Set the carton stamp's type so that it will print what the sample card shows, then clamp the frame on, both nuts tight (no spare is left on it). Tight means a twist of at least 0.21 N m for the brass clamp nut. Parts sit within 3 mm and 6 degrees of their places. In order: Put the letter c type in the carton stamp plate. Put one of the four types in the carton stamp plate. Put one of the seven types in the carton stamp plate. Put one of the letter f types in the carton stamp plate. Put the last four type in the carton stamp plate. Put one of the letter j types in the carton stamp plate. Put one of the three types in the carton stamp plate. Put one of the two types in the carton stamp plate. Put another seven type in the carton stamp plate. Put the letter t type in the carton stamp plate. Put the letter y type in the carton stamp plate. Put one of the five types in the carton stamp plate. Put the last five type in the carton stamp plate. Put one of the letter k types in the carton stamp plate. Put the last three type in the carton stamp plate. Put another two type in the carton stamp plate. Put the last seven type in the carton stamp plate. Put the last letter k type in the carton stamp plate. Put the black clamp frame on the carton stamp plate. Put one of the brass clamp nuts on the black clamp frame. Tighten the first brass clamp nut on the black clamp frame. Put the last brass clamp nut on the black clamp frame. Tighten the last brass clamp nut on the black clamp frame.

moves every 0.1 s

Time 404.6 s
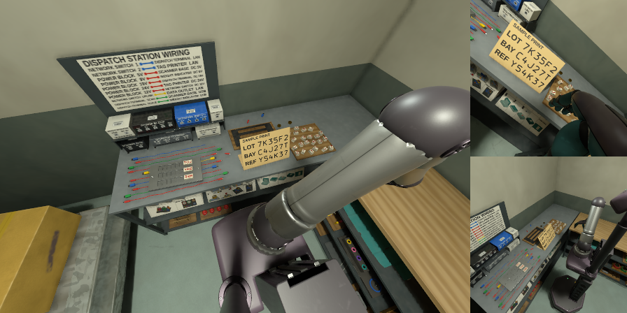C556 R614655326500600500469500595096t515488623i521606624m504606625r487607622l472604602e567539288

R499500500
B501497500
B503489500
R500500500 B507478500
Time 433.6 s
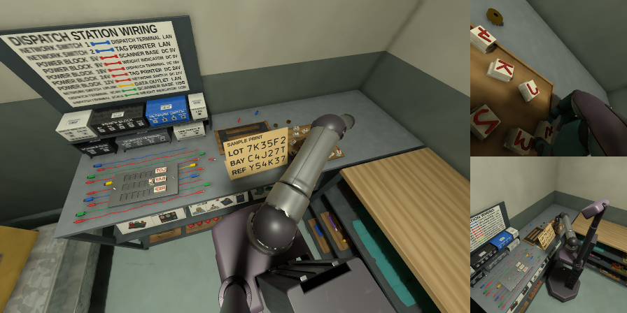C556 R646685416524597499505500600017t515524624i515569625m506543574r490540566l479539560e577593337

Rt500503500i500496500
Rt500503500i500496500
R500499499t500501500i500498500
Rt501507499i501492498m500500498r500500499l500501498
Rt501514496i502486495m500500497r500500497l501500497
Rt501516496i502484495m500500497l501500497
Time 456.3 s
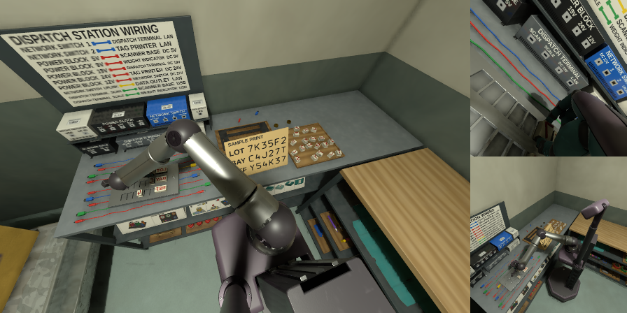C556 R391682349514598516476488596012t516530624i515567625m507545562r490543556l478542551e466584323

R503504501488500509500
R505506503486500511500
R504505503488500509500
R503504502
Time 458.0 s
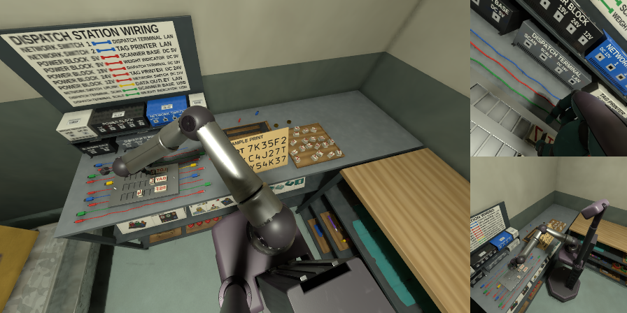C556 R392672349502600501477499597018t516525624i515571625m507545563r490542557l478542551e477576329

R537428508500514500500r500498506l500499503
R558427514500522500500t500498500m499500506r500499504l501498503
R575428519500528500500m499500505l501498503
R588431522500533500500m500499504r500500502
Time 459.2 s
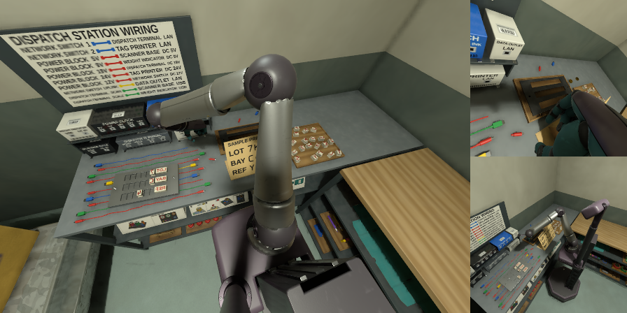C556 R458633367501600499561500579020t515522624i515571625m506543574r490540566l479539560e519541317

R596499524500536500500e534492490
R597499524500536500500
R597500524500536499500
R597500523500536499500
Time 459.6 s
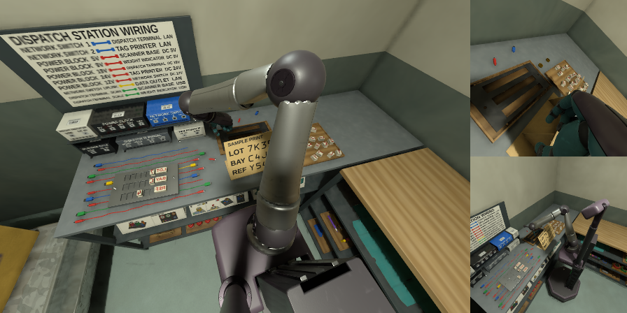C556 R491633375500600499589500546020t515522624i515571625m506543574r490540566l479539560e529539313

R595499523500536500500
R595499523501536500500
R596499524501536500500
R598500525501536499500
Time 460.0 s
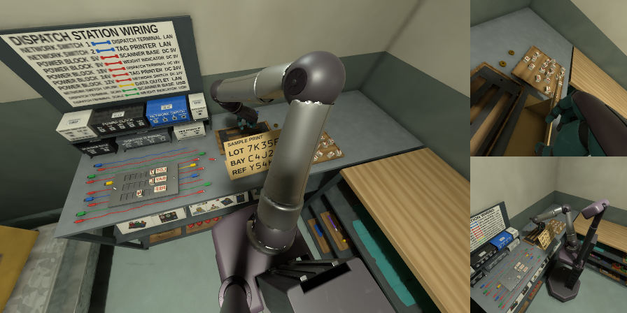C556 R520633382500600499600500510020t515522624i515571625m506543574r490540566l479539560e536539313

R598500524500536499500
R597499524500536500500
R596497523500536500500
R595498523501536500500
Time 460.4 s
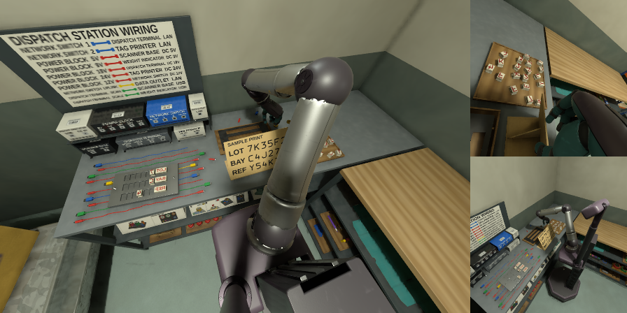C556 R549633390499600499596500472020t515522624i515571625m506543574r490540566l479539560e544544319

R594502523501536499500
R592514523501535499500
R587528522500533499500
R573545517500528499500
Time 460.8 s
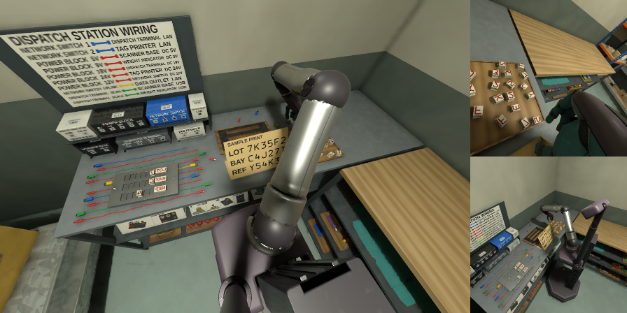C556 R577636397499600500579500439020t515522624i515571625m506543574r490540566l479539560e554556329

R556558513500521499500
R536566507501513499500
R519569504
R507570501
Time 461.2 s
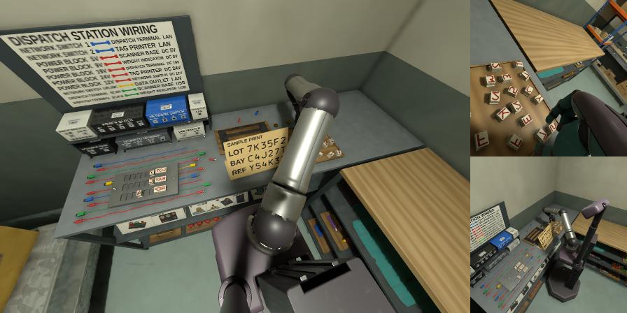C556 R591652400500600499567500426020t515522624i515571625m506543574r490540566l479539560e560572338

R501569500
R499560499
R498547499
R499529499500500500500
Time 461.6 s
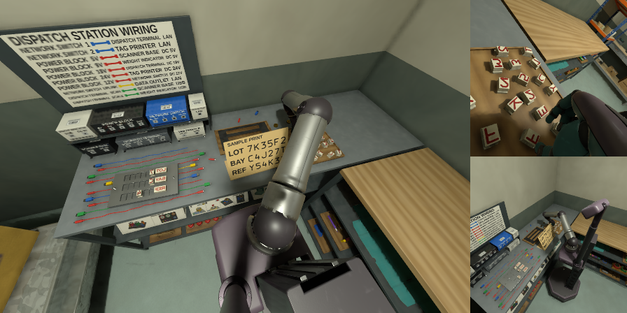C556 R592674401500600500566500425020t515522624i515571625m506543574r490540566l479539560e562582342

hold
hold
hold
hold
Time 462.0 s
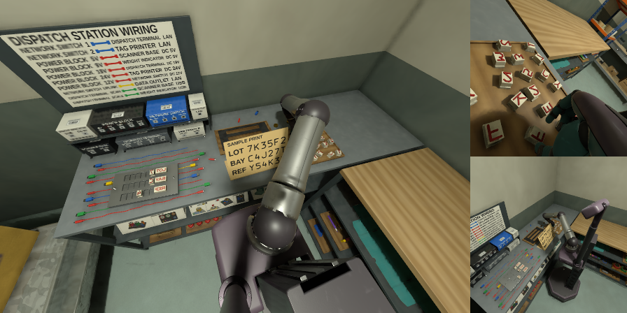C556 R592678401500600500566500425020t515522624i515571625m506543574r490540566l479539560e562584343

hold
hold
hold
R498499498
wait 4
R500507500
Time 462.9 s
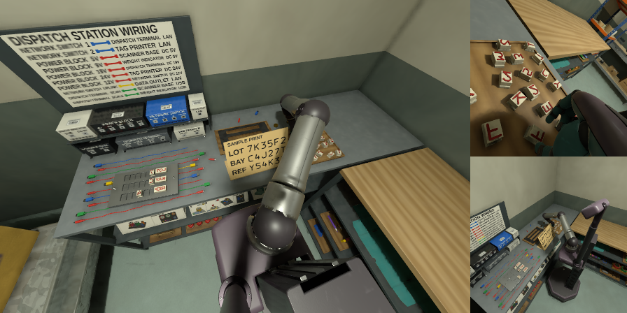C556 R592678401500600500566500425020t515522624i515571625m506543574r490540566l479539560e562584343

R500515500
R500519500
R500518499
hold
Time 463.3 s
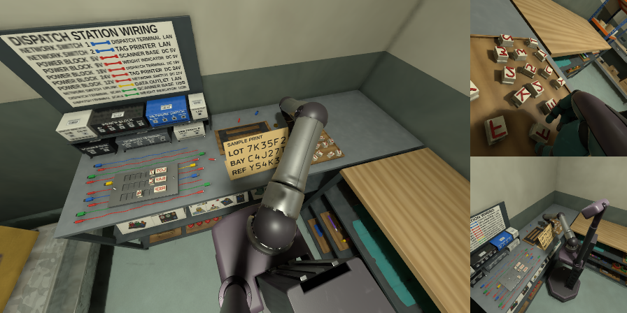C556 R592683401500600500566500425020t515522624i515571625m506543574r490540566l479539560e563587344

R500506498
hold
hold
hold
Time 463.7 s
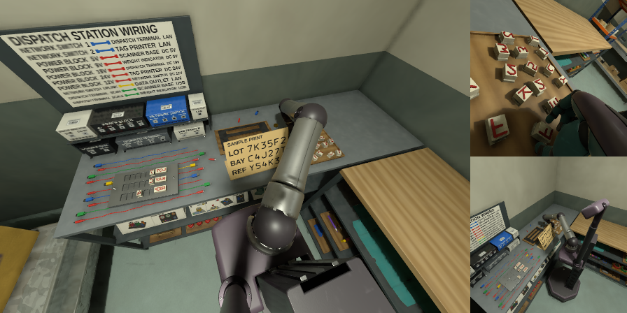C556 R592685401500600500566500425020t515522624i515571625m506543574r490540566l479539560e563588344

hold
Rt500504500i500495500
R499500499
Ri500495500
R499500500t499503500i500495500
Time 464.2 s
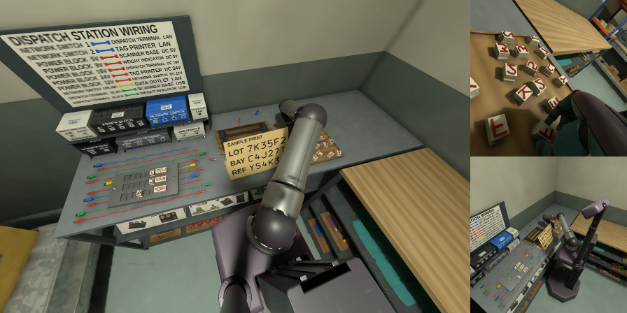C556 R592685401500600500566500425014t516526624i515567625m506543574r490540566l479539560e563588344

Rt499503500i500495500
R500499499t500503500i500495500
Rt500503500i500494500
R500496498t500501500i500496499
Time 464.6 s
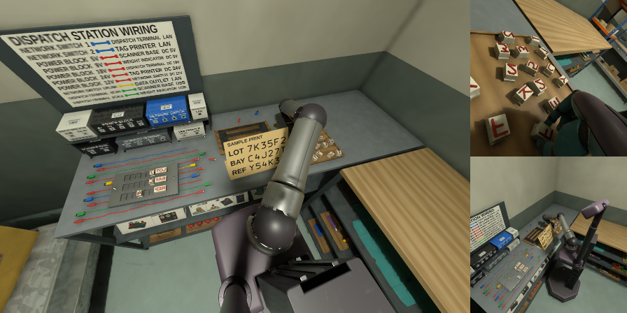C556 R592685401500600500566500425010t515528624i515562626m506544574r490540566l479539560e563588344

R499484499t501508498i502491497m500500498r500501499l500500498
R499467500t502515496i503486495m500500497r500500497
R499446500t502518494i503485494m500500497l501500497
R500431499t502518495i502484494m500500497r500500497
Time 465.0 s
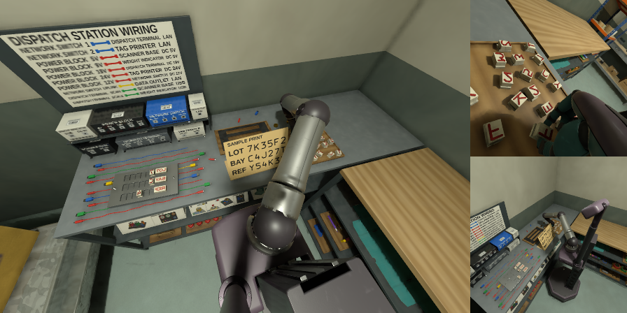C556 R592677401500600500566500425008t515529624i517561625m506544571r490540563l479539557e562584343

R500423499m500500497r500500497l501501498e492461485
R499420499500501500500m500500497r500500497l501501498
R494419498500502500500m500500497r500500497l500500498
R485422496500504500500m500500497r500500497l500500498
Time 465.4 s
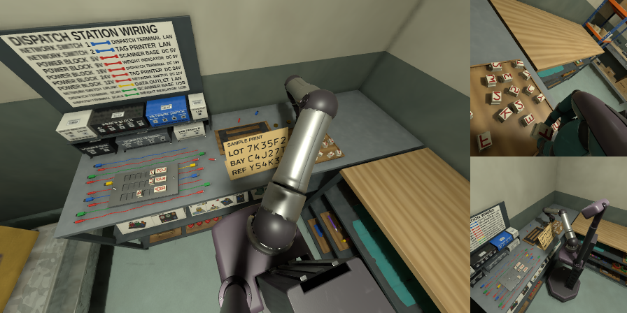C556 R591651401500600500565500424008t515529624i516561625m506544567r490540560l479540554e560572338

R467431490499509500500
R448444484499514500500m500500497r500501498l500501498
R427464479498519500500
R413480475497523501500
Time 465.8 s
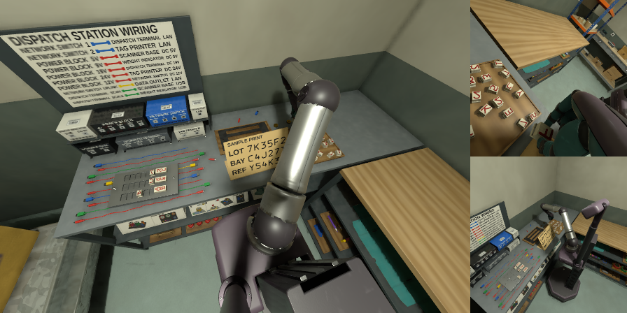C556 R576635397500600500554500416008t515529624i516561625m506544564r491541557l479541552e555563334

R404492473497525501500m500501498r499501499l500501499
R401496472497527501500
R399499472497527501500e472490500
R398500472497528501500r500502499l500500499e474492501
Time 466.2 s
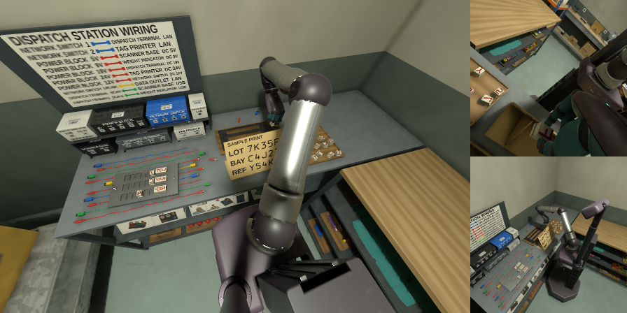C556 R546633390499600497529498404009t515529624i516561625m506545562r490542557l478542551e547559333

R397501472497528502500e485498503
R397501471497528502500e504509506
R395501470497528503500e518520511
R394500469497528503500e522529516
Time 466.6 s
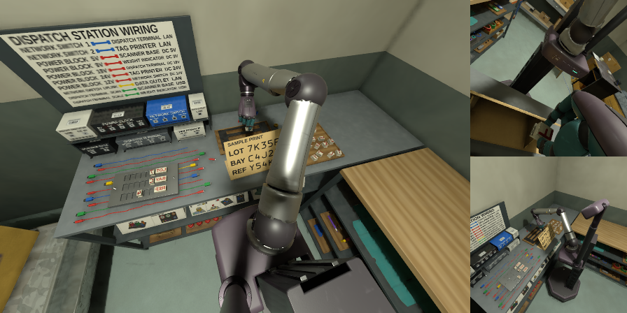C556 R514634382497600496501496400009t515529624i516561625m506545562r490543556l478542551e546559335

R394497470497528503500e518533519
R394495470498528503500e509533521
R394495470498528503500e502534522
R394496469498529504500e497539524
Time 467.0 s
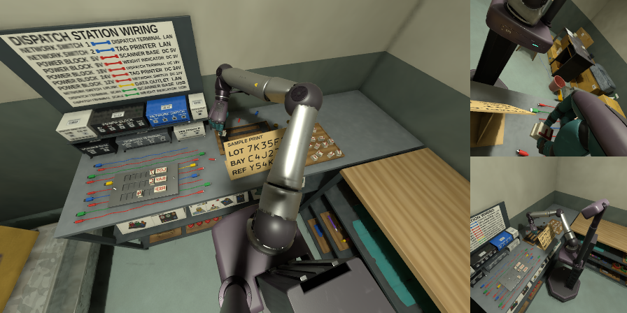C556 R482633374494600495473494404009t515529624i516561625m506545562r490543556l478542551e549568340

R395498468498529504500e493548527
R396499469499529504500e486555529
R397498469499528504500e477559529
R397497469499528505500e468553525
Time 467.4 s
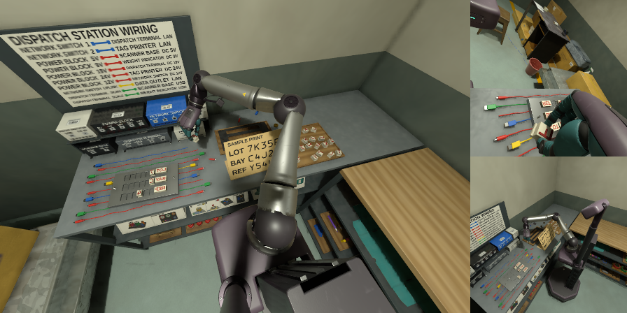C556 R451633366491600497447492416009t515529624i516561625m506545562r490543556l478542551e545583349

R397497469499529505500e459533517
R396499470499529505500e451514509
R395504470500529505500e443500503
R397511471500528505500
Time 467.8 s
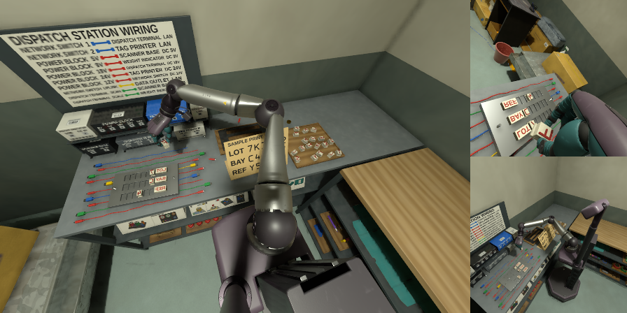C556 R419634357487599500425490435009t515529624i516561625m506545562r490543556l478542551e531590353

R411518474501524504500
R427525478501520504500
R441529483501517503500
R447531485501515503500
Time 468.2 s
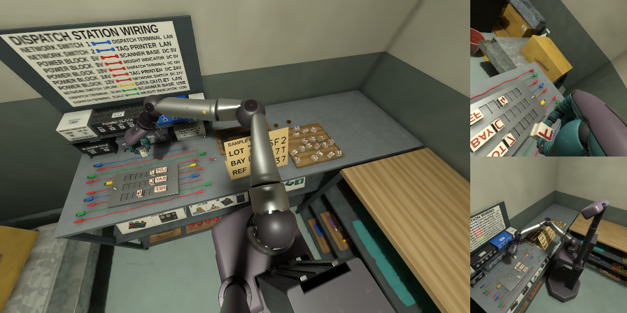C556 R396641352485599503413488452009t515529624i516561625m506545562r490543556l478542551e515588352

R449534487501514503500
R449537487501514503500
R451540486500514503500
R455539486501513502500e457506486
